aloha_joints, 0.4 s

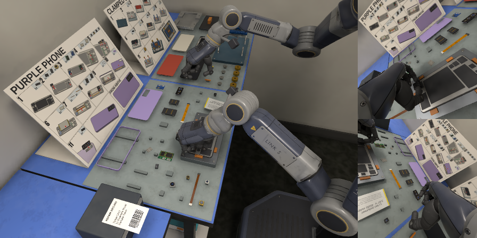R joints 57 44 -66 90 53 -71 -18, 532 -227 67, -1 0 -100, 84 55 0, 26, tips 16 18 106, 17 75 107, 6 44 75, -10 40 66, -21 39 60. L joints -34 10 10 103 -18 -78 25, 468 67 26, 1 0 -100, -100 -3 -1, 6, tips 18 -32 106, 18 -61 108, 6 -45 64, -10 -42 58, -22 -42 52. Torso joints 580. Base. Camera 346 537 636, 23 -67 -71, -95 -30 -3
[-0.599, 0.173, 0.167, 1.794, -0.306, -1.369, 0.429, 0.07, 0.018, -0.032, 0.106, 0.018, -0.061, 0.108, 0.006, -0.045, 0.064, -0.010, -0.042, 0.058, -0.022, -0.042, 0.052, 1.000, 0.766, -1.159, 1.577, 0.918, -1.243, -0.311, 0.27, 0.016, 0.018, 0.106, 0.017, 0.075, 0.107, 0.006, 0.044, 0.075, -0.010, 0.040, 0.066, -0.021, 0.039, 0.060, 0.580, 0.000, 0.000, 0.000]

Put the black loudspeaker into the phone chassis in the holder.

[-0.599, 0.180, 0.168, 1.776, -0.309, -1.374, 0.437, 0.00, 0.018, -0.034, 0.105, 0.019, -0.058, 0.106, 0.006, -0.045, 0.064, -0.011, -0.042, 0.057, -0.021, -0.041, 0.053, 1.000, 0.766, -1.159, 1.577, 0.918, -1.242, -0.311, 0.27, 0.016, 0.018, 0.107, 0.017, 0.076, 0.107, 0.006, 0.044, 0.075, -0.011, 0.040, 0.066, -0.021, 0.039, 0.059, 0.580, 0.000, 0.000, 0.000]
